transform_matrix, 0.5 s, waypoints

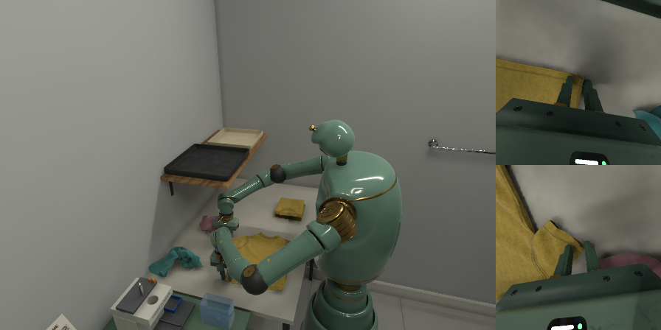R 574 -27 15, -4 13 -99, 100 0 -4, 23. L 491 200 14, -5 0 -100, 100 0 -5, 21. Base. Camera 78 1090 1010, 29 -85 -43, -95 -31 -3
right matrix: 0.007 0.999 -0.037 0.574 0.991 -0.002 0.134 -0.027 0.133 -0.038 -0.990 0.015; gripper: 0.023
left matrix: 0.003 0.999 -0.048 0.491 1.000 -0.003 0.001 0.200 0.001 -0.048 -0.999 0.014; gripper: 0.021
base: 0.000 0.000 0.000

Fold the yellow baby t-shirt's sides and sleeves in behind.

right matrix: 0.006 0.999 -0.036 0.569 0.991 -0.001 0.134 -0.027 0.134 -0.037 -0.990 0.013; gripper: 0.009
left matrix: 0.003 0.999 -0.052 0.484 1.000 -0.003 -0.002 0.200 -0.002 -0.052 -0.999 0.011; gripper: 0.007
